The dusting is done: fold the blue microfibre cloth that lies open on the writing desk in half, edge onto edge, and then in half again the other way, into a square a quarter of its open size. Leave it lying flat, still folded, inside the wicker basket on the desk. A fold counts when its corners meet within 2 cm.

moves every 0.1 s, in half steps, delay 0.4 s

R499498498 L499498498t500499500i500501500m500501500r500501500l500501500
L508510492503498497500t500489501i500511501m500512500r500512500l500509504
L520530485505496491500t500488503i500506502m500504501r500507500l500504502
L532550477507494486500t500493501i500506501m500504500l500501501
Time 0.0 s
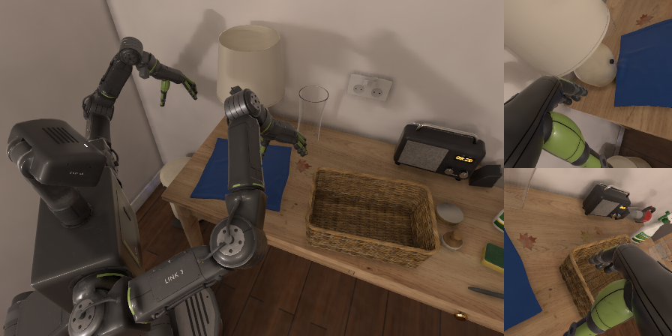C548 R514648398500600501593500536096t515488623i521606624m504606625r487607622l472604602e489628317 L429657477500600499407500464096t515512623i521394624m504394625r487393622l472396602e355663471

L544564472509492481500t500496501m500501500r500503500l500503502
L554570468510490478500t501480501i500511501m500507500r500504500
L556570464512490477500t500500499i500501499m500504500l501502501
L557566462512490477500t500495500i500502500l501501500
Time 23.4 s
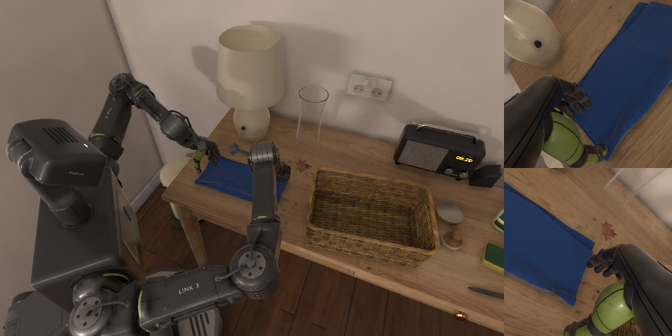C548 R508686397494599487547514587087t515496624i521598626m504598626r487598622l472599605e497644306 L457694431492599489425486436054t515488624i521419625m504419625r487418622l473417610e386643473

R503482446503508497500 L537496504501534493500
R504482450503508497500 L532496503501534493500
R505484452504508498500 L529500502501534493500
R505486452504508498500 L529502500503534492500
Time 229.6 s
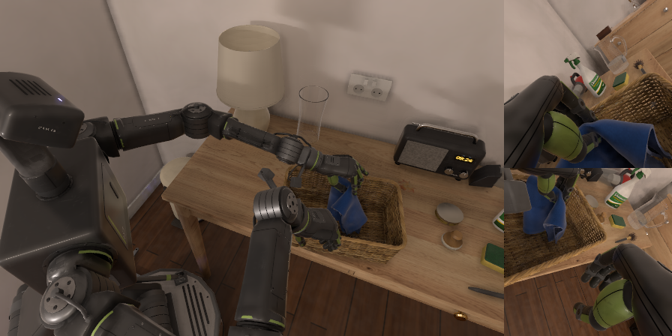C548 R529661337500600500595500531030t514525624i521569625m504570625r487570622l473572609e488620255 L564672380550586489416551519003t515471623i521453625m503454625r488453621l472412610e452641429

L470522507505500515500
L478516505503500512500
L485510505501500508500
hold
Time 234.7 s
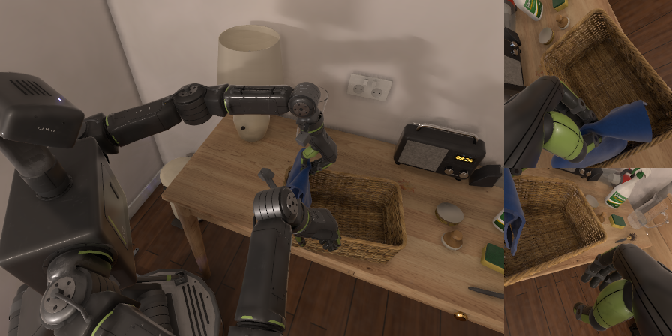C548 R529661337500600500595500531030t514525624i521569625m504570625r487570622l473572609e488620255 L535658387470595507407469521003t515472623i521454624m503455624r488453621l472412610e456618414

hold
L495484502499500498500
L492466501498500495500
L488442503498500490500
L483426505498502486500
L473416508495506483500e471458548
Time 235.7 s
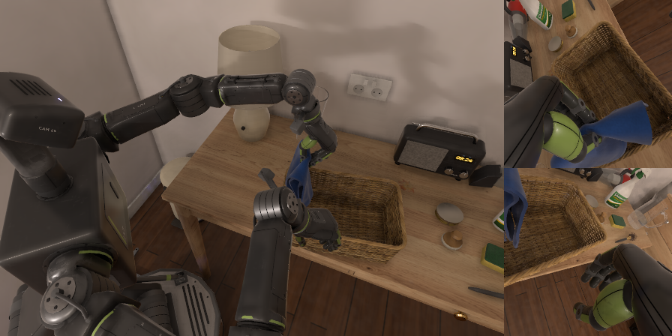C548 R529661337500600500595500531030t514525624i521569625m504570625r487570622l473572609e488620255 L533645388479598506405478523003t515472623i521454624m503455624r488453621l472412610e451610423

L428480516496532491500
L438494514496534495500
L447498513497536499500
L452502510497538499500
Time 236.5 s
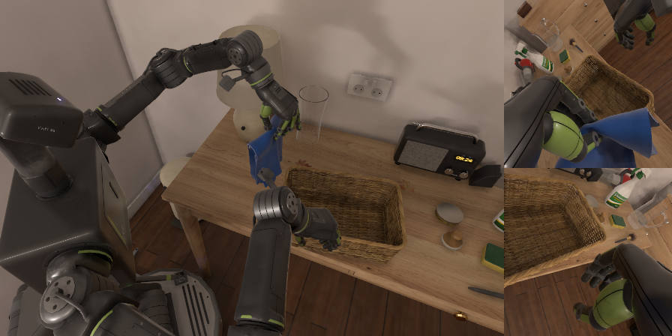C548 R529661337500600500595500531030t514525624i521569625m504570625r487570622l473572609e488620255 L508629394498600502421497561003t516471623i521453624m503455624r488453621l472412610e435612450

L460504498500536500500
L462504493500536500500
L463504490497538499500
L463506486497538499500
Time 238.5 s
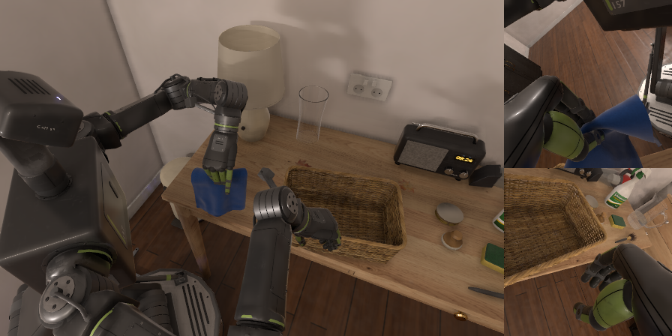C548 R529661337500600500595500531030t514525624i521569625m504570625r487570622l473572609e488620255 L469658372500600500535500594002t520471623i521453625m504457624r488453621l472412610e439636450

L497594503500500500500e484546507
L498592501
L499590503
L503584512
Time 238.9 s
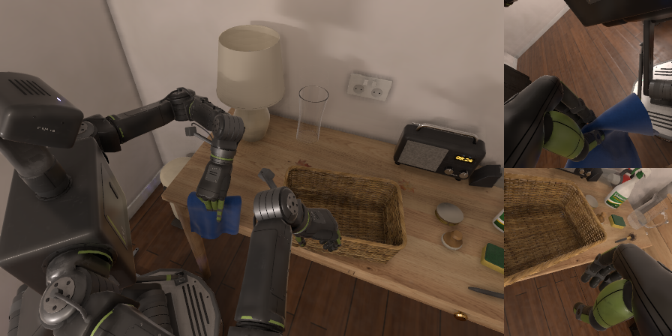C548 R529661337500600500595500531030t514525624i521569625m504570625r487570622l473572609e488620255 L467674369500600500540500592002t521471623i521453625m504457624r488453621l472412610e438647449

L508572523
L508552523
L504534518
L502516510
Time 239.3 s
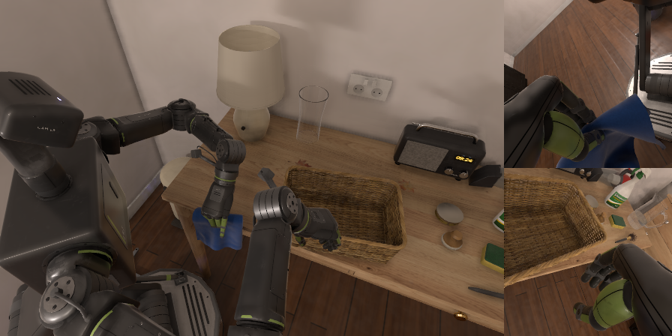C548 R529661337500600500595500531030t514525624i521569625m504570625r487570622l473572609e488620255 L467697370500600500540500592001t521471623i521453625m504457624r488453621l472412610e435657450

hold
hold
hold
hold
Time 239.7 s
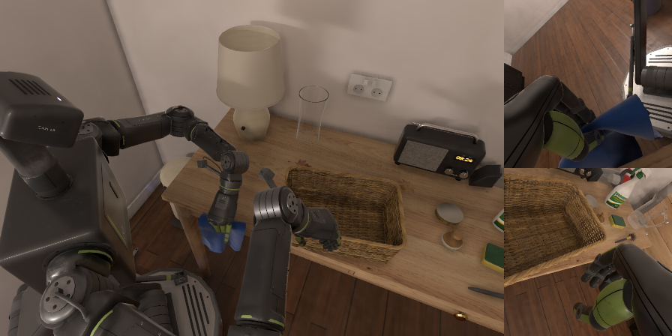C548 R529661337500600500595500531030t514525624i521569625m504570625r487570622l473572609e488620255 L468705373500600500540500592002t521471623i521453625m504457624r488453621l472412610e432661450

hold
L499496498
hold
hold
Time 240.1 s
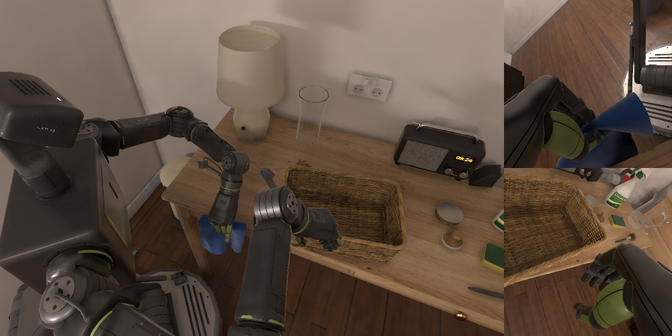C548 R529661337500600500595500531030t514525624i521569625m504570625r487570622l473572609e488620255 L469705373500600500540500592002t521471623i521453625m504457624r488453621l472412610e432661450

hold
hold
hold
hold
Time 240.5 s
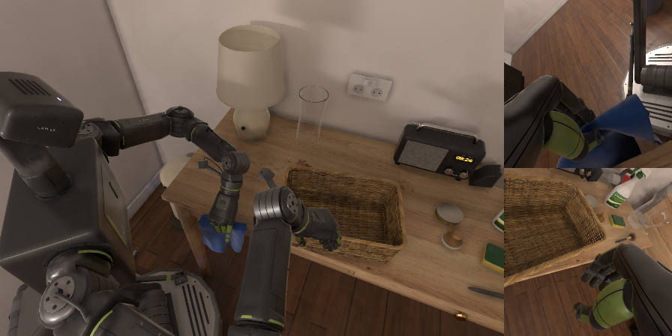C548 R529661337500600500595500531030t514525624i521569625m504570625r487570622l473572609e488620255 L469705373500600500540500592002t521471623i521453625m504457624r488453621l472412610e432660450

hold
hold
hold
hold
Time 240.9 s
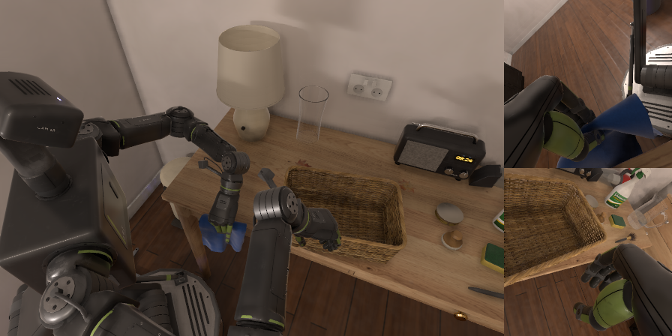C548 R529661337500600500595500531030t514525624i521569625m504570625r487570622l473572609e488620255 L469705373500600500540500592002t521471623i521453625m504457624r488453621l472412610e432660450

hold
hold
hold
hold
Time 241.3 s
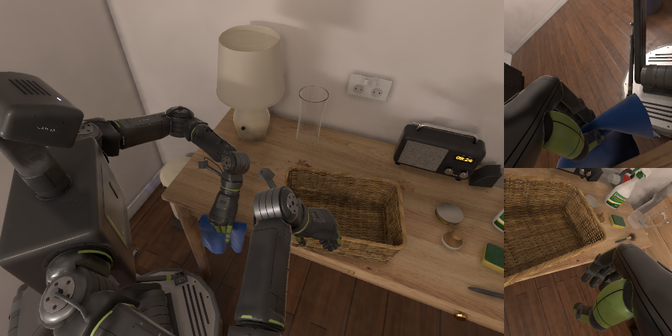C548 R529661337500600500595500531030t514525624i521569625m504570625r487570622l473572609e488620255 L469705373500600500540500592002t521471623i521453625m504457624r488453621l472412610e432660450

hold
hold
hold
hold
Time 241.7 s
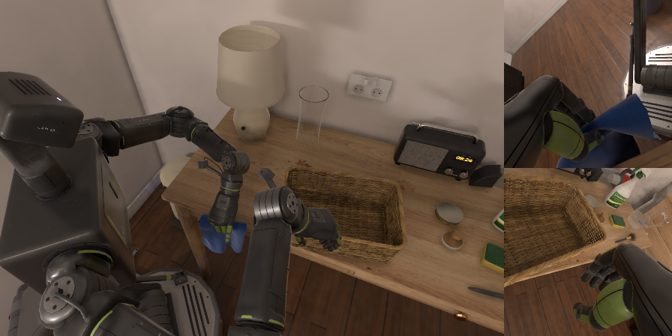C548 R529661337500600500595500531030t514525624i521569625m504570625r487570622l473572609e488620255 L469705373500600500540500592002t521471623i521453625m504457624r488453621l472412610e432660450

hold
hold
hold
hold
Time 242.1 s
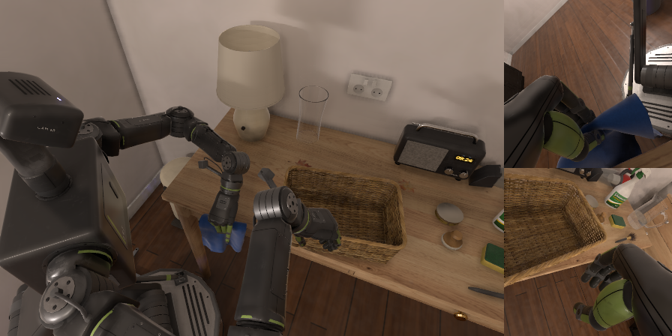C548 R529661337500600500595500531030t514525624i521569625m504570625r487570622l473572609e488620255 L469705373500600500540500592002t521471623i521453625m504457624r488453621l472412610e432660450

hold
hold
L501498508
L505498517
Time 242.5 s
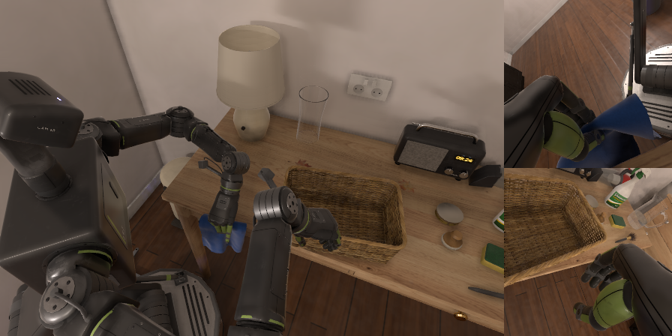C548 R529661337500600500595500531030t514525624i521569625m504570625r487570622l473572609e488620255 L469705373500600500540500592002t521471623i521453625m504457624r488453621l472412610e432660450

L510500528
L514500537
L517500547e491486515
L518498551e489486516
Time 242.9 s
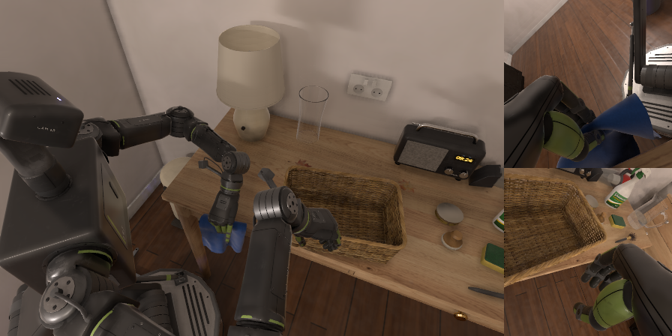C548 R529661337500600500595500531030t514525624i521569625m504570625r487570622l473572609e488620255 L470705375500600500540500592002t521471623i521453625m504457624r488453621l472412610e432660451

L521498552
L520500550
L520502550
L521500552
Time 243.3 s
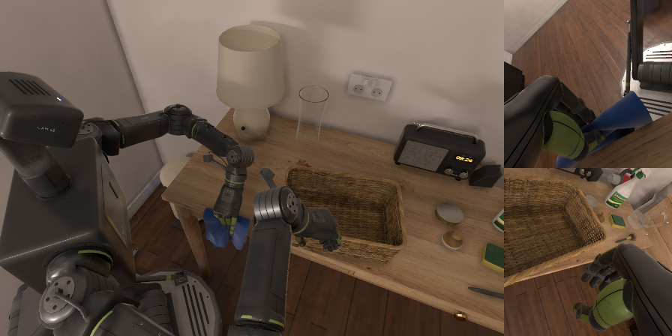C548 R529661337500600500595500531030t514525624i521569625m504570625r487570622l473572609e488620255 L473705384500600500540500592002t521471623i521453625m504457624r488453621l472412610e430658454

L521500552
L523500551
L522500549501500497500
L520500550
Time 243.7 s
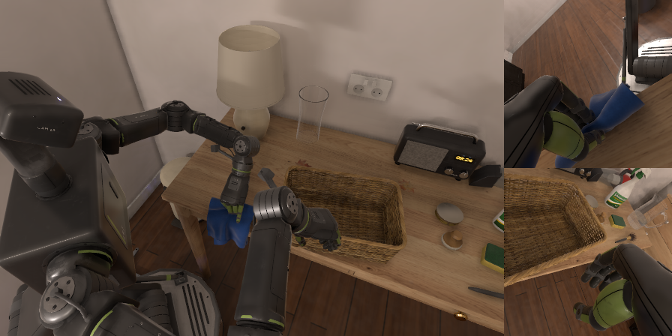C548 R529661337500600500595500531030t514525624i521569625m504570625r487570622l473572609e488620255 L478706394500600500540500592002t521471623i521453625m504457624r488453621l472412610e428658455

L520500550504502498500
L520500550
L520500550504500498500
L520502550
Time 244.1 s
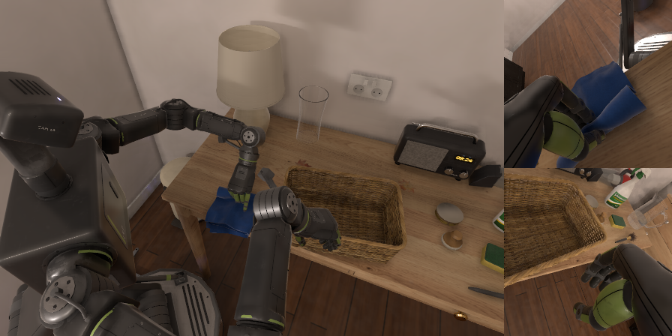C548 R529661337500600500595500531030t514525624i521569625m504570625r487570622l473572609e488620255 L483706405500600500540500592002t521471623i521453625m504457624r488453621l472412610e428657456

L518500547504500498500e509488496
L518500540e511486495
L511500530
L506500519502500499500
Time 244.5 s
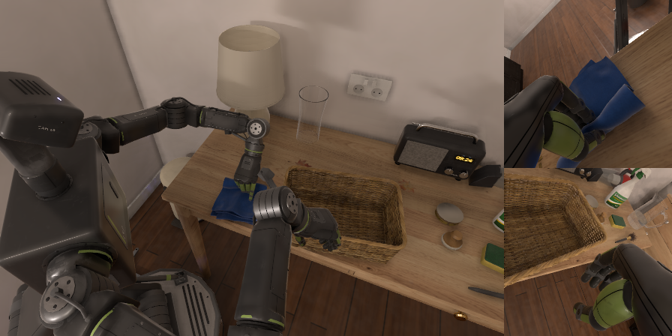C548 R529661337500600500595500531030t514525624i521569625m504570625r487570622l473572609e488620255 L487707416501600502540498592002t521471623i521453625m504457623r488453621l472412610e429655455

L504498509
hold
hold
hold
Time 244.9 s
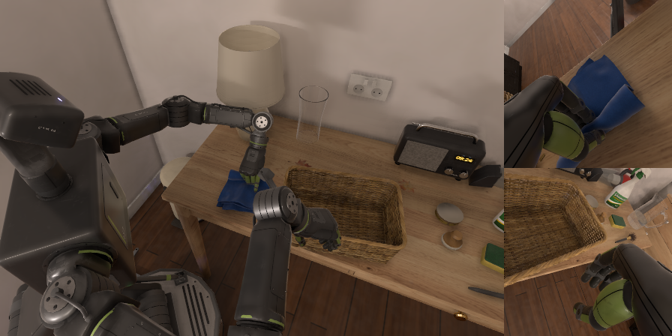C548 R529661337500600500595500531030t514525624i521569625m504570625r487570622l473572609e488620255 L491708424501600503540496591001t521471623i521453625m504457623r488453621l472412610e431653455

hold
L498496501t499466485i498519490m501505496r500498500l500501500
L498492501t497480494i500502498m500493500r499493501l500505501
L498490501t495496499i500487500m500485501r499484501l501515500
L498490501t494503501i500486500m499483501r500484501l501514499
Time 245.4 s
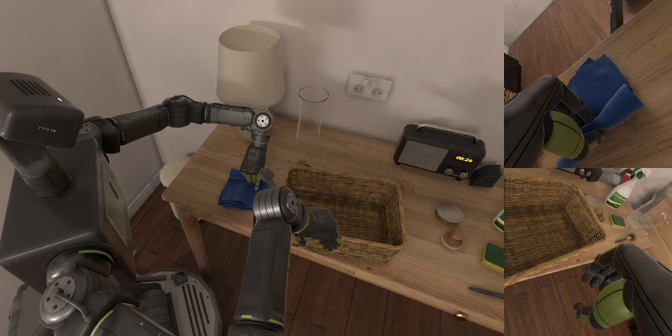C548 R529660337500600500595500531030t514525624i521569625m504570625r487570622l473572609e488620255 L491708424501600504540496591001t521471623i521453625m504457623r488453621l472412610e431653454

L499490503507500497500t494506501i500483499m499484500r500490500l501508498
L501488508515500494500t495507501i500486499m499487500r500495499l499500499
L506488519520500491500t498503500i500494500m499494500r500495499l500501499
L510488528522500490500t500501500i500501501m500498501
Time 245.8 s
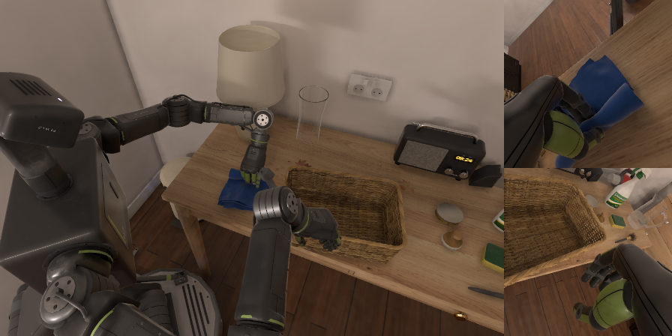C548 R529661337500600500595500531030t514525624i521569625m504570625r487570622l473572609e488620255 L492706425502600504540496591012t518469623i521441625m505443624r487440622l473427611e431653455

L510478528520500491500t501499500m500501501
L509470525515500494500
L504476514
L500490504502500499500
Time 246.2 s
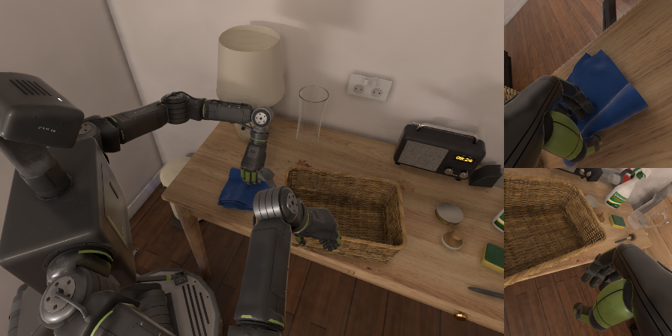C548 R529660337500600500595500531030t514525624i521569625m504570625r487570622l473572609e488620255 L493704429507598517540481590029t514475624i521430625m504432625r487433621l473430609e430650456

hold
L497498499
hold
R496498502t501494500i500506500m500505500r500506500l500506500 L496496500t501502500i500498500m500498500r500498500l500498500
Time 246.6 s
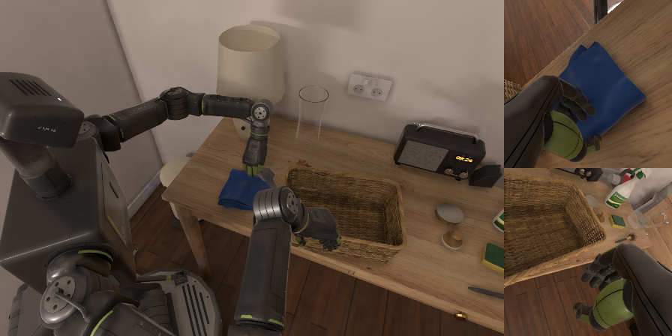C548 R529660337500600500595500531030t514525624i521569625m504570625r487570622l473572609e488620255 L495700433510597524539474588027t514474624i521433626m504432625r487432621l473430609e430647457

R489496509t501485500i500514500m500514500r500512500l500512501 L479482498500496500500
R479494518r500512500 L460466498500492500500
R467490530501498497500t500491500r500508500 L434460505500490500500
R458488538501496497500l500503499 L414462514500488500500e421486550
R452486541500496500500 L407470521498488501500e414482549
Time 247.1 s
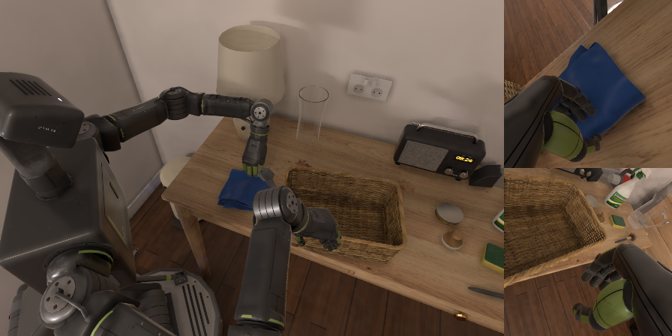C548 R528660339499600500595501531048t515516624i521579626m504578626r487578622l472581610e488620256 L492698432510597524537474589030t515475624i521431626m504431625r487430621l473429609e429647458

R452486541500494500500 L407476528498488501500
R452490550500494500500l500501500 L408482530496488502500
R452492560501494497500 L413484530496486502500
R452500576501494497500 L426488526496488502500
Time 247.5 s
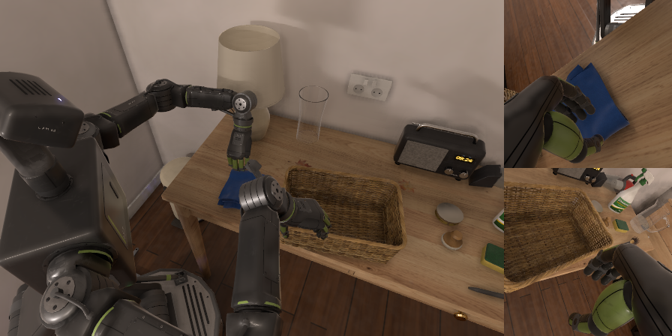C548 R520658345500600500594499533058t515510624i521583625m504583626r487583622l472585609e490618261 L477691435509596525530474592031t515476624i521431626m504431625r487430621l473429609e413643468

R454508584502494499500 L442492521495488502500
R457514587500494500500 L453496517495490502500
R462518587500496500500 L460496513496490502500
R461522585502496499500 L467494510496492502500
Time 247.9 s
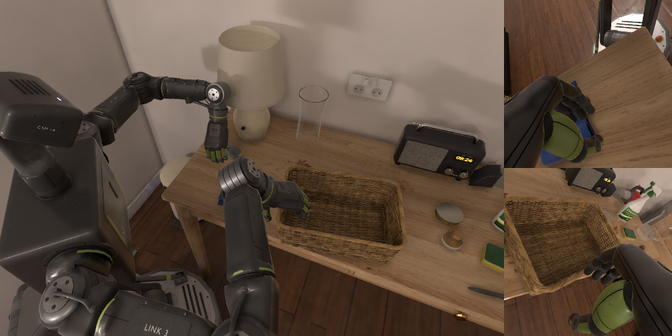C548 R510657359502600501593498537058t515510624i521583625m504584626r487583622l472586609e494615273 L459688441507597523522476595031t515476624i521431626m504431625r487430621l473429609e394642474

R461526585502496499500 L471494508496492502500
R463530584502496499500 L475496507496490502500
R465534583502496499500 L476496506496490502500
R470540581501496497500 L480496504498494501500
